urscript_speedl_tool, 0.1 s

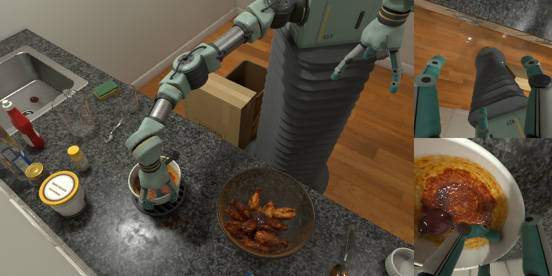R -172 833 447, 3 99 -10, 30 -11 -95, 52, tips 0 21 117, 32 22 148, -34 24 148. L 409 514 636, 0 100 0, -99 0 -13, 142, tips 0 82 147, 71 -41 147, -71 -41 147. Camera 885, -2 77 63, 100 3 0

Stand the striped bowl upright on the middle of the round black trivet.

speedl(in_tool([0.004, -0.002, 0.021, 0.00, 0.00, 0.00]), a=5) # right
rq_move(189) # right
set_thumb([0.000, 0.000, 0.000]) # right
set_index([0.000, 0.000, 0.000]) # right
set_middle([0.000, 0.000, 0.000]) # right
speedl(in_tool([0.000, 0.000, 0.000, 0.00, 0.00, 0.00]), a=5) # left
rq_move(0) # left
set_thumb([0.000, 0.000, 0.000]) # left
set_index([0.000, 0.000, 0.000]) # left
set_middle([0.000, 0.000, 0.000]) # left
